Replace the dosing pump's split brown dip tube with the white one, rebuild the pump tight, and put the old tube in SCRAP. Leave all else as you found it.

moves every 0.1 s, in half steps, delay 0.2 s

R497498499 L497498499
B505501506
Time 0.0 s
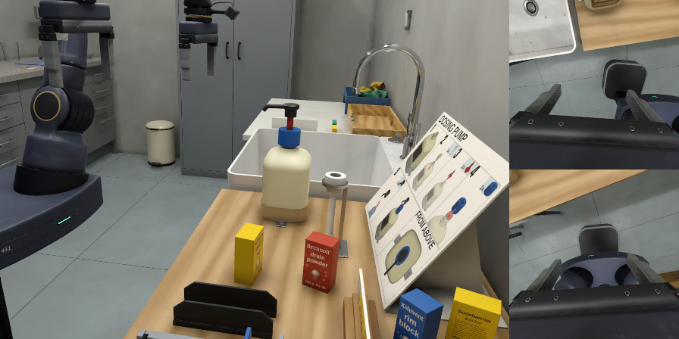C520 R425531433500600500461500408110e357473395 L465537514500600500461500408110e388477526

B517502521
B533505539
B545507554
B550508560
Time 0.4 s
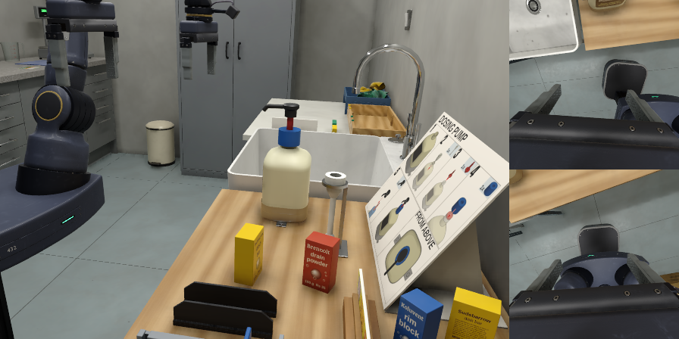C520 R429530435500600500464500407110e361473394 L466537517500600500464500407110e389477526

B546508556
B537506545
R492498501 B522503528
hold
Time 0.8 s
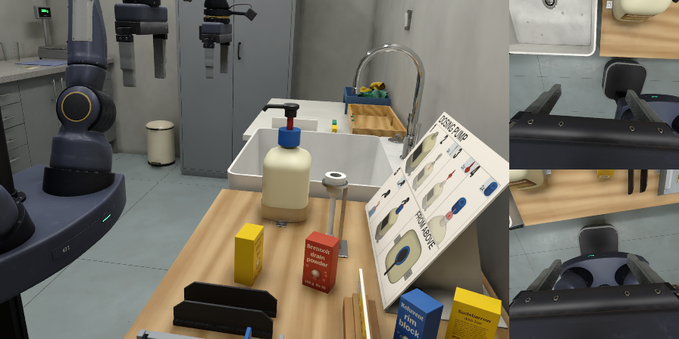C520 R452531444500600500480500402110e389473393 L476537530500600500480500402110e396477527

hold
hold
hold
hold
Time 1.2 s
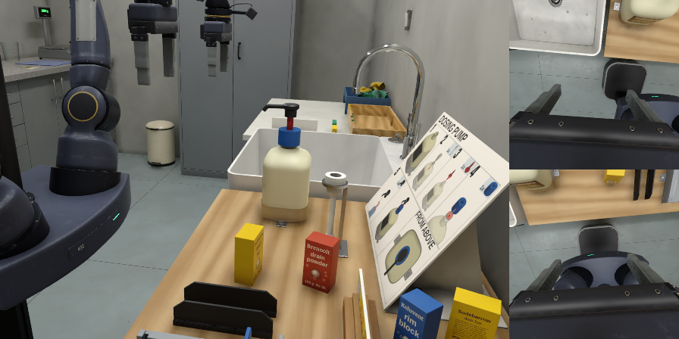C520 R454530446500600500483500401110e397473393 L475537533500600500483500401110e397477527

hold
hold
L506498489500500500460
L517498478500500500460
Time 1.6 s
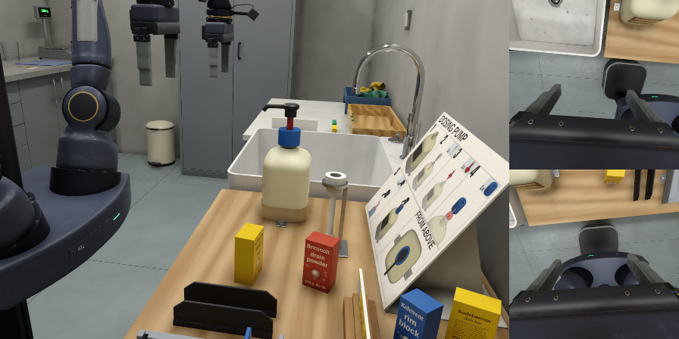C520 R455531446500600500483500402110e398473393 L476537533500600500483500401110e398477527

L530498467500500500460
L539498457
L551498444
L559498436499500498463
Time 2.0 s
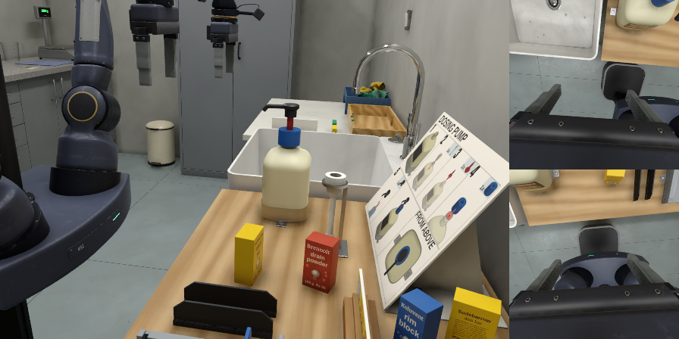C520 R455530446500600500483500402110e398473393 L481537529500600500483500401105e402477527

L565496431
L565496429
L565498429
L563500430
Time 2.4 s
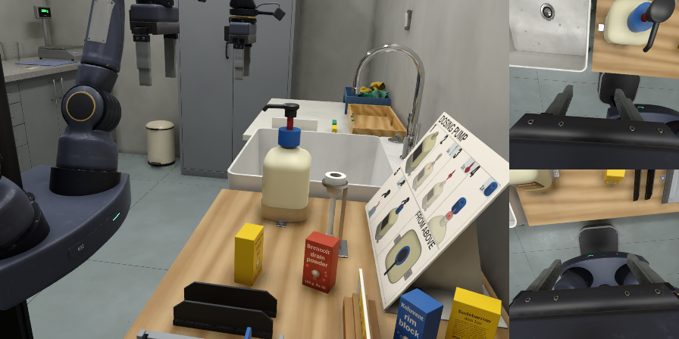C520 R455531446500600500483500402110e398473393 L492537518500600499483499401070e414478526

L563500430
L565500429
L564502432
L562508435
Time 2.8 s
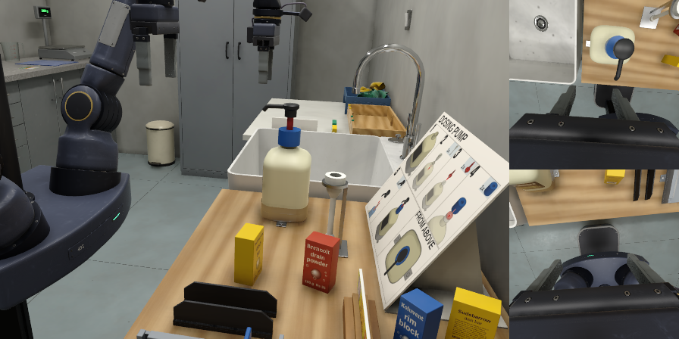C520 R455531446500600500483500402110e398473393 L508537501500600500483499401060e430480522

L550520446
L534530461
L516532481
L504530494
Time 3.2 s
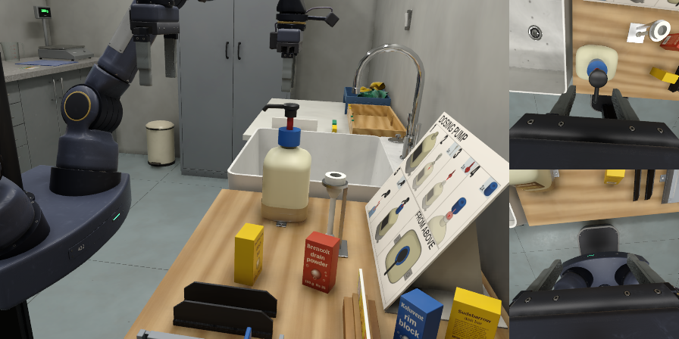C520 R455531446500600500483500402110e397473393 L520540489500600499483499401060e444485514

L498518501
L497506499
hold
hold
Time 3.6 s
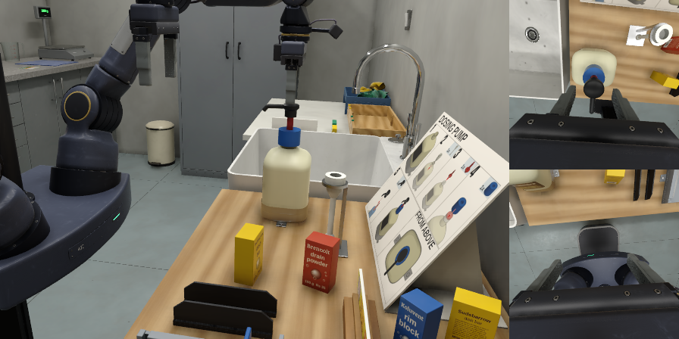C520 R455530446500600500483500402110e397473393 L521545488500600499483499401060e447487513

hold
hold
L496496500
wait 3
L497508499
L497518499
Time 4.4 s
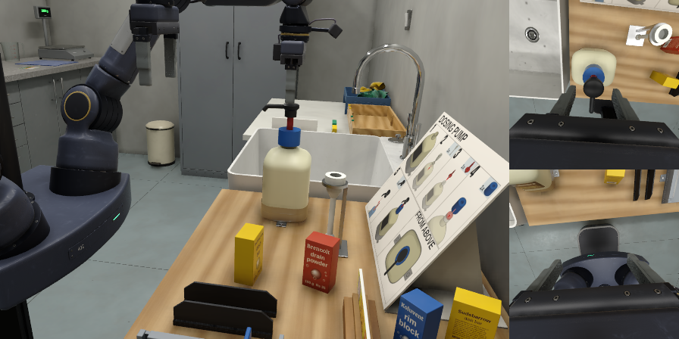C520 R455530446500600500483500402110e397473393 L521545488500600499483499401060e447487513

L498524501
L498522501502500499500
L498522501
L497520499
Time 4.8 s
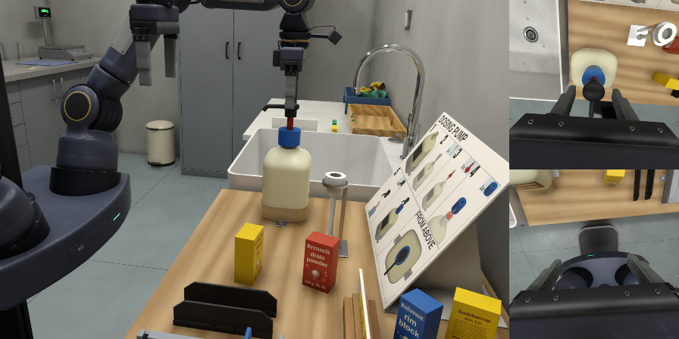C520 R455530446500600500483500402110e397473393 L521549488500600499483499401060e447487513

L498514501
hold
hold
L497498499500500500460
